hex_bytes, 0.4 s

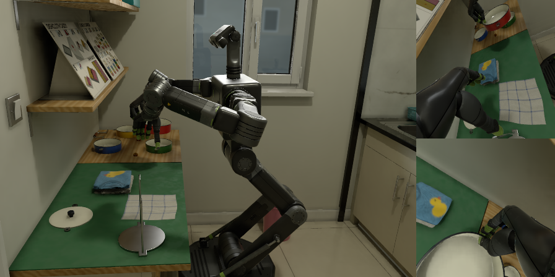R -314 460 1642, 9 99 -5, -100 9 1, 0, tips 16 40 124, 21 51 126, 6 52 125, -12 46 121, -28 49 109. L -190 407 1203, 0 100 0, 49 0 -87, 96, tips 15 12 123, 21 -106 124, 4 -106 125, -13 -107 122, -28 -104 102. Base. Camera 700, 1 31 95, 100 -3 0

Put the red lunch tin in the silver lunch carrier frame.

AEA59583B800800800FFF8008008008008008008008008008008008008008008007FB802802800800800000800800800800800800800800800800800800800800800800800800
